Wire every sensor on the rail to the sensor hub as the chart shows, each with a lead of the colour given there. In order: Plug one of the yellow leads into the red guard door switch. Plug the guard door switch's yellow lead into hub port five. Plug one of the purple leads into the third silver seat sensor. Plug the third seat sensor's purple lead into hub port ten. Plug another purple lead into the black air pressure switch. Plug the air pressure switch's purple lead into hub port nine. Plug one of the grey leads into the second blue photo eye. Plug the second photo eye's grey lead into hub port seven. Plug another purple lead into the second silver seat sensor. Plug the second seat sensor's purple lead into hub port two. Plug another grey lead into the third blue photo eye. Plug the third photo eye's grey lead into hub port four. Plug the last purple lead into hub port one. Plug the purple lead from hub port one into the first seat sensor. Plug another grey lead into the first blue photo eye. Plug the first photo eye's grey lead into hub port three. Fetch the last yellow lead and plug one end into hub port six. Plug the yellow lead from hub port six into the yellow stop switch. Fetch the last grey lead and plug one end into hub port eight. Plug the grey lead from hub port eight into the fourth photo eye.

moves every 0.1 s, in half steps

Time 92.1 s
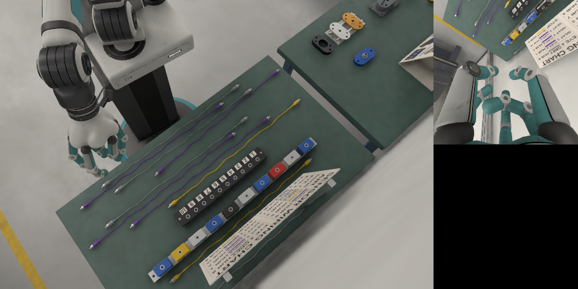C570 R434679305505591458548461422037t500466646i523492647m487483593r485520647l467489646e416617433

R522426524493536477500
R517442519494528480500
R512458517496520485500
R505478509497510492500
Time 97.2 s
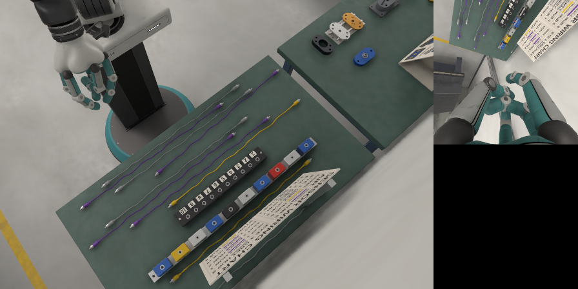C570 R431662336514587452526450417016t500514623i513495647m487485594r492512646l477492646e393618463

Rt500514480
Rt500512480
Rt500511484
R497502501t500510485
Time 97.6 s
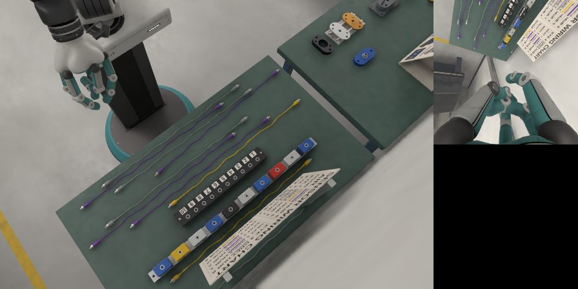C570 R431662336514587452526450417019t500518618i513495647m486486593r492512646l477492646e393618463

R497510501e500510500
R498516499e500520500
R498524499e500526500
R498530499t500509484e500532500
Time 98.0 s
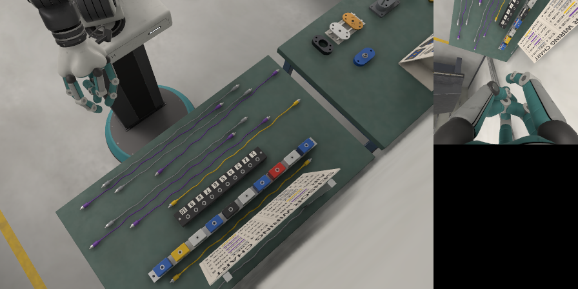C570 R431666336514587452526450417019t500518618i513495647m486486592r492512646l477492646e393621463

R497536501e500538500
R497542501t500510482e500540500
R498548499t500510482e500540500
R498548499e500540500
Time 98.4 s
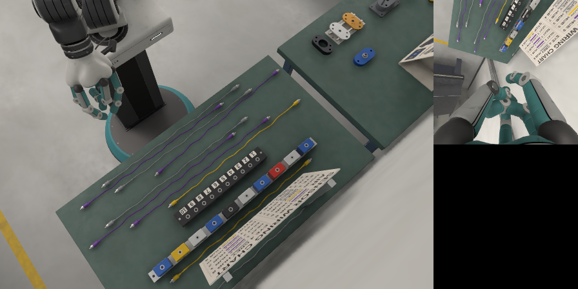C570 R431677336514587452526450417019t500518617i513495647m486486591r492512646l477492646e393630463

R497544501e500540500
R499540502e499540502
R499538502t500509485e500540500
R498538499e500540500
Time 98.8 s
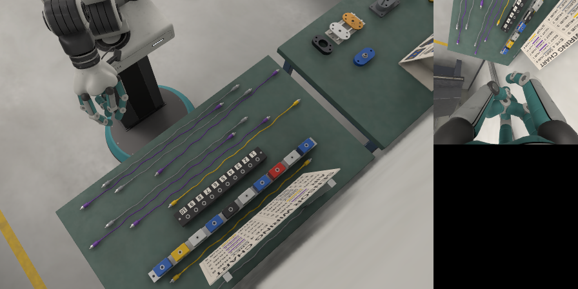C570 R431686336514587452526450417019t500519616i513495647m486486591r492512646l477492646e393639463

R498536499t500509484e500540500
R498538499e500540500
R497538501e500540500
R497542501e500540500
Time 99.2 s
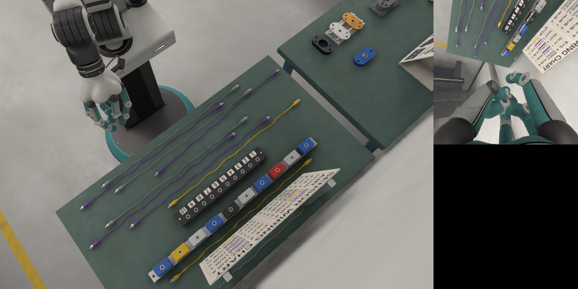C570 R431694336514587452526450417019t500518617i513495647m486485590r492512646l477492646e393647463

R497540501e500540500
R498538499e500540500
R498536499e500540500
R498536499e500540500
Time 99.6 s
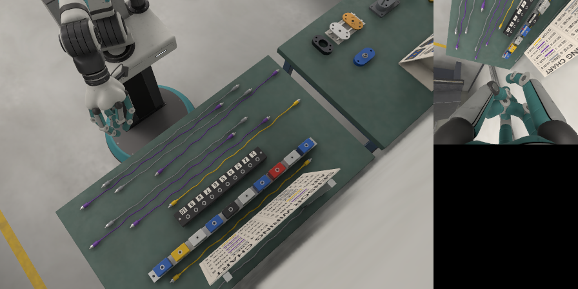C570 R431703336514587452526450417019t500519616i513495647m486485590r492512646l477492646e393656463

R497540501e500540500
R499542502e500540500
R500540500e500540500
R498538499e500540500
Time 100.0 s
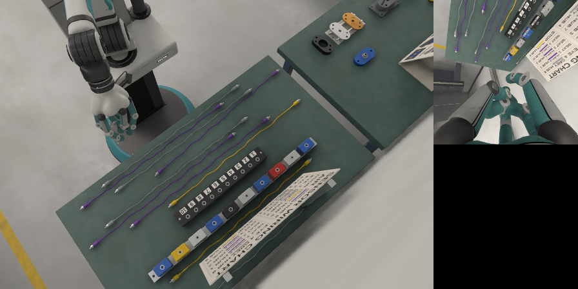C570 R431712336514587452526450417019t500519616i513495647m486485590r492512646l477492646e393665463

R498536499e500540500
R497540501e500540500
R497540501e500540500
R498540499e500540500
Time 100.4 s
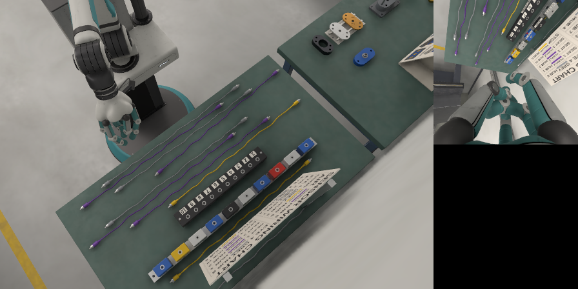C570 R431721336514587452526450417019t500519615i513495647m486485590r492512646l477492646e393674463

R498538499t500509485e500540500
R498540499e500540500
R499538502e500540500
R499538502e500540500
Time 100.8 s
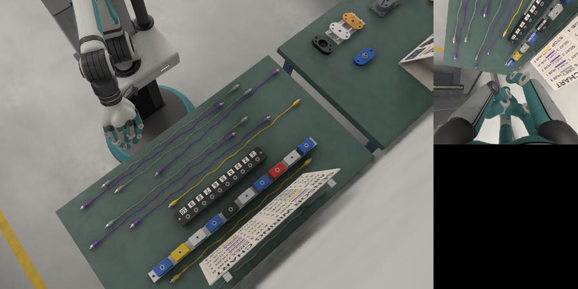C570 R431729336514587452526450417020t500519616i513495647m486485590r492512646l477492646e393683463

R498538499e500540500
R498540499e500540500
R498540499e500540500
R497538501e500540500
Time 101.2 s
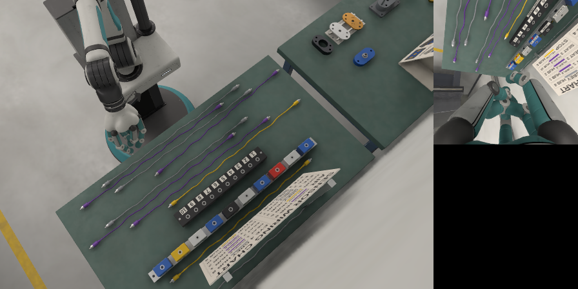C570 R431738336514587452526450417020t500519615i513495647m486485590r492512646l477492646e393692463

R497538501e500540500
R500538500e500540500
R500538500e500540500
R498534499e500540500
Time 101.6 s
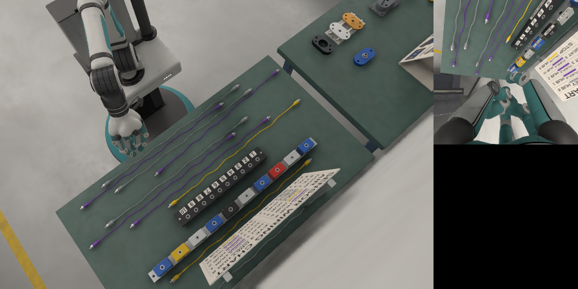C570 R431747336514587452526450417020t500519616i513495647m486485590r492512646l477492646e393700463

R497528501e500540500
R497522501e500532500
R498514499e500518500
R498506499e500506500
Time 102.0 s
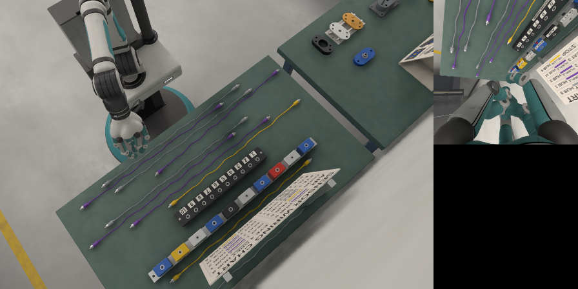C570 R431751336514587452526450417020t500519615i513495647m486485589r492512646l477492646e393707463

hold
hold
R522512511505500496500
R548522524508498491500
R575534538514500485500
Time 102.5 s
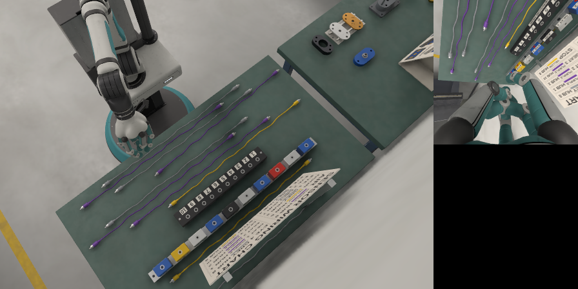C570 R437754339517587455524452416020t500519615i513495647m486485590r492512646l477492646e393707463

R592542548520506479500
R601546553526512476500
R603548554531518472500
R604548553536524470500
